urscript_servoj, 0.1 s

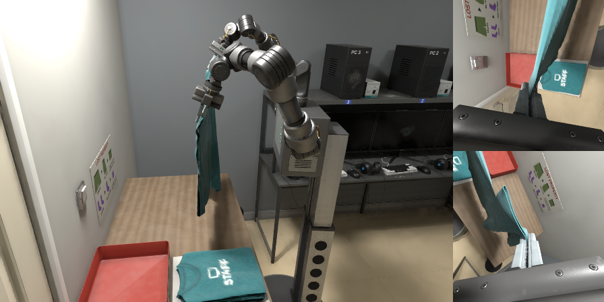R joints 166 34 -117 94 -76 41 -117, 478 -257 817, 53 19 -83, 85 -6 53, 3. L joints 154 30 -115 111 -75 34 -102, 477 224 678, 36 0 -93, -93 0 -36, 3. Torso joints 920. Base. Camera 332 1342 1025, 3 -92 -39, -100 -4 2
servoj([2.8909, 0.5957, -2.0367, 1.6453, -1.3339, 0.7118, -2.0458]) # right
rq_move(249) # right
servoj([2.6958, 0.5153, -2.0015, 1.9412, -1.3075, 0.5891, -1.7792]) # left
rq_move(249) # left
set_torso([0.920])
set_base([0.000, 0.000, 0.0000])

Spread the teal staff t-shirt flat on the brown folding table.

servoj([2.8907, 0.5941, -2.0355, 1.6433, -1.3335, 0.7113, -2.0447]) # right
rq_move(255) # right
servoj([2.6983, 0.5143, -2.0013, 1.9423, -1.3098, 0.5875, -1.7780]) # left
rq_move(255) # left
